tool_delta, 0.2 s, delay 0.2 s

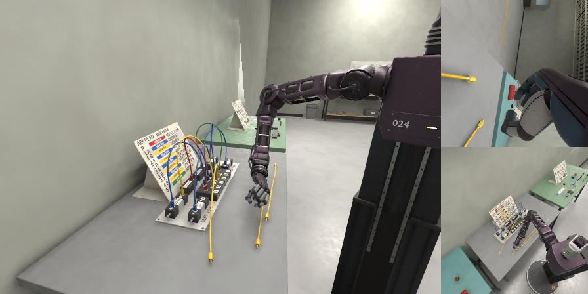R 115 427 660, -62 62 -49, 51 -16 -84, 10, tips 14 24 91, 14 56 92, 5 36 62, -8 34 55, -18 33 49. Base. Camera 541, 1 31 95, 100 -2 0

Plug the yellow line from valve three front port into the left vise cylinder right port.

R432537605521508545501t500499500i500500500m500500499r500500500l499500499 B500500500
